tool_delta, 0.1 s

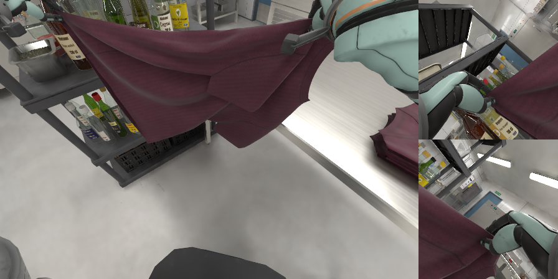R 202 151 388, 14 76 63, 16 -64 75, 0, tips 13 37 102, 17 48 105, 5 48 105. L -392 152 511, 13 76 63, -16 64 -75, 0, tips 14 -40 102, 18 -51 106, 2 -42 103. Base. Head 12 42. Camera 469, -3 81 59, 100 4 0

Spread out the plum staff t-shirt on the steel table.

R497501502500500500500t504526484i500479489m499489494 L504499501500500500500t504475484i498524488m502505497 B499515480
